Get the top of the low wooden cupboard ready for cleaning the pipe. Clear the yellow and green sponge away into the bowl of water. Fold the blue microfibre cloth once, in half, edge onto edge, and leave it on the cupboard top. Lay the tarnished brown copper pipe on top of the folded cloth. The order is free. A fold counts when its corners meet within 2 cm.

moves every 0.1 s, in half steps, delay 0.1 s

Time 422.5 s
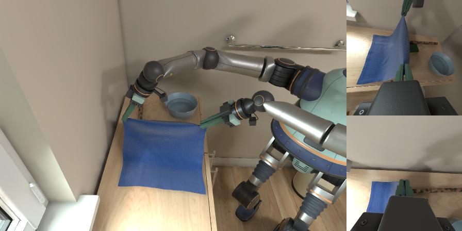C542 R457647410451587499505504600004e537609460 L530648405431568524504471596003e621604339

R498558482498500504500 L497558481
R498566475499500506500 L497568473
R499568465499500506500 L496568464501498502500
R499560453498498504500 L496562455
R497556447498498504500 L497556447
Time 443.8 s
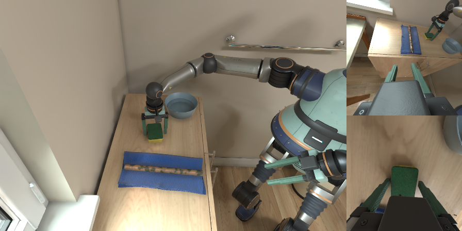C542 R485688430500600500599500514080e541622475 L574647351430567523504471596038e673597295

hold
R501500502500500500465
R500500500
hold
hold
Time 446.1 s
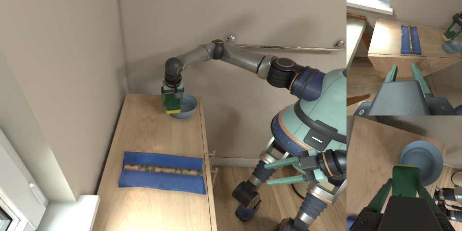C542 R505667460500597525599496514063e554615497 L574647351430567523504471596038e673597295

R546498566512500497500
R535500549508500497500
R520500525e518502517
Re502506503
R500500500502502499500
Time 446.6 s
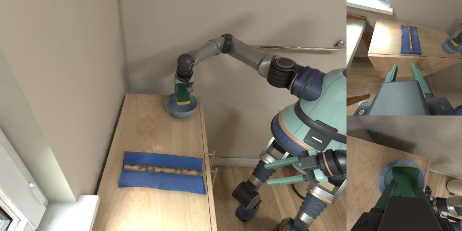C542 R516667475501594534599494514047e565614507 L575647351430567523504471596038e673597295

hold
hold
R498518501
R498536501
R498546501
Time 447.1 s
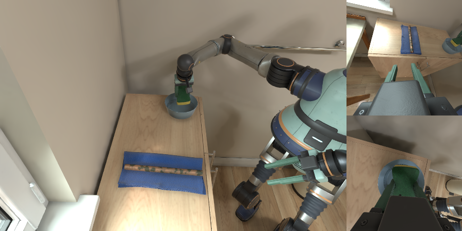C542 R516668475502594535599493513047e564614506 L575647351430567523504471596038e673597295

R500546500498498501500
R500546500
R500540500
R500522500
R500506500500500500512
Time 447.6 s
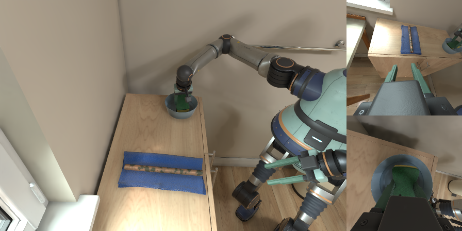C542 R516681475501594534599493514047e564614506 L574647351430567523504471596038e673597295

hold
hold
hold
R500500500500500500514
hold
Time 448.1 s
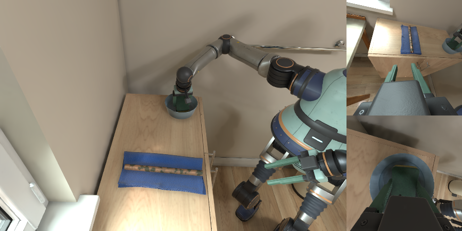C542 R516681475501594534599493514060e564614506 L574647351430567523504471596038e673597295

hold
hold
hold
R500498500
hold
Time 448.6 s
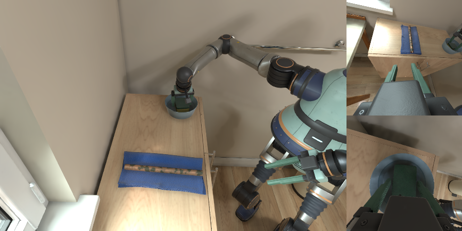C542 R516681475501594534599493514074e564614506 L574647351430567523504471596038e673597295

hold
hold
hold
hold
hold
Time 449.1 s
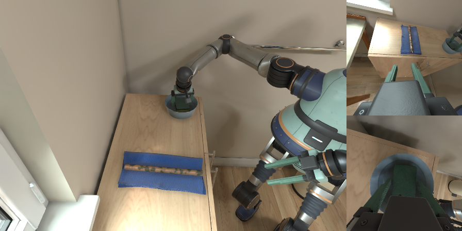C542 R516681475501594534599493514074e564614506 L574647351430567523504471596038e673597295

hold
hold
hold
Re501488502
Re502482499
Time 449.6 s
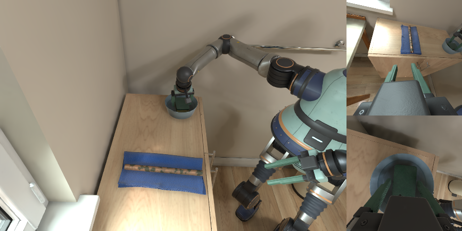C542 R516681475501594534599493514074e564614506 L574647351430567523504471596038e673597295

Re499480498 Le498500501
R499498498
Re499480498
R497498499499500503500e501482497
Re501476497
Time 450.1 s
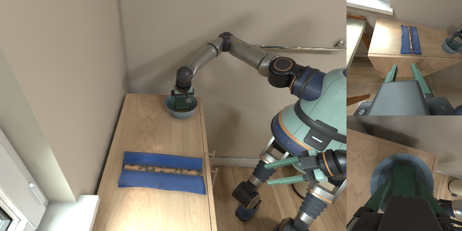C542 R516681475502594534599493514074e563611506 L574647351430567523504471596038e673597295

Re496476493
hold
Re497484495
Re498476494
R500500500e497474492
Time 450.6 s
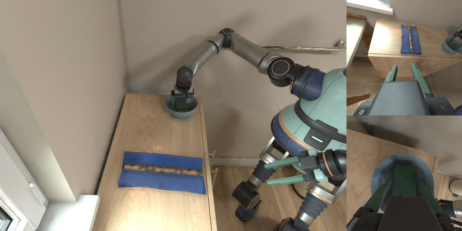C542 R515681475501594534599494514074e563606505 L574647351430567523504471596038e673597295

Re497474492
R499498498500498500500e496474490
Re495474489
Re495468484
Re495462482
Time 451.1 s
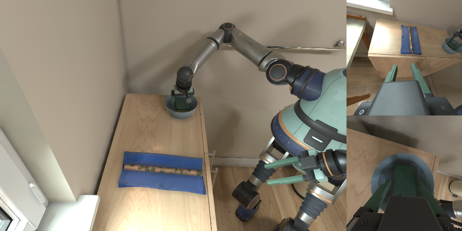C542 R516681475501594534599494514074e562599502 L574647351430567523504471596038e673597295

Re493460478
R499492498e496462479
R498472494e503468486
R500452488
R501436483
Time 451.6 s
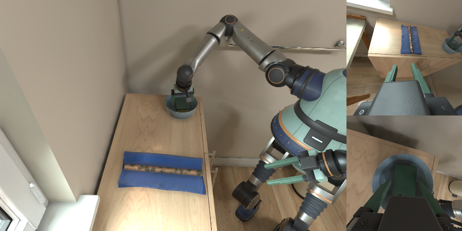C542 R516679475501594534599494514074e561589497 L574647351430567523504471596038e673597295

R500428474
R499424461
R497430454
R499442458
R500460469
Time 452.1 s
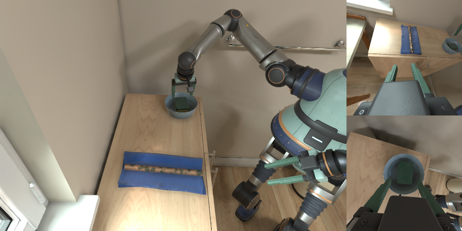C542 R515659467501594534599494514074e563583495 L574647351430567523504471596038e673597295

R499480487
hold
hold
hold
hold
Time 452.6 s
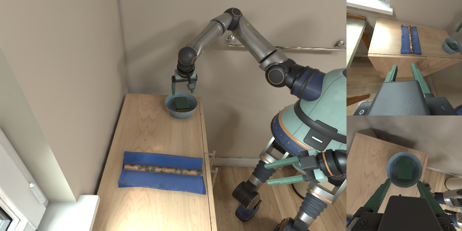C542 R515654463501594534599494514074e562581493 L574647351430567523504471596038e673597295

hold
hold
hold
hold
hold
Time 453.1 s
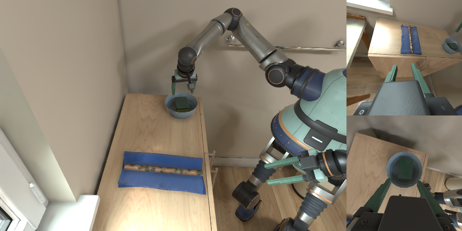C542 R515654463501594534599494514074e562581493 L574647351430567523504471596038e673597295

hold
hold
hold
hold
hold
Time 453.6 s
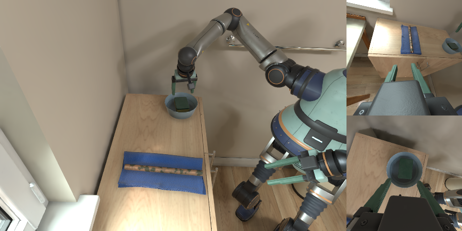C542 R515654463501594534599494514074e562581493 L574647351430567523504471596038e673597295

hold
hold
hold
hold
hold
